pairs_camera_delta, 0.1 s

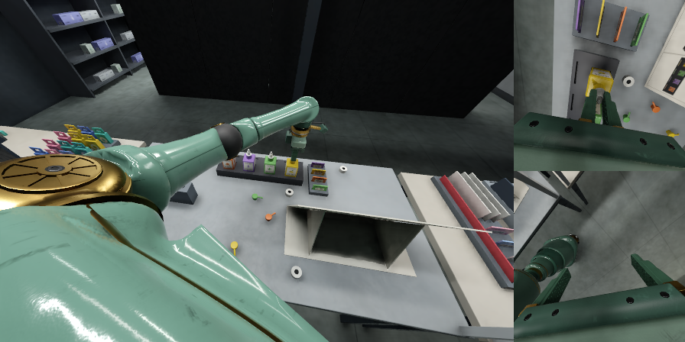R 549 377 -69, 0 66 75, 77 48 -42, 110. L 153 -60 708, 0 66 75, -16 74 -65, 12. Base. Head 39 49. Camera 635, 0 -66 -75

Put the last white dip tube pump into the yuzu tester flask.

R: position x=+0 y=+0 z=+0 | L: position x=-1 y=-1 z=+0 rotation rx=+0.0 ry=+0.0 rz=-0.1 grip=+38 | base forward=+0 left=+0 turn_left=+0.0 | head pan=-0.1 tilt=-0.1
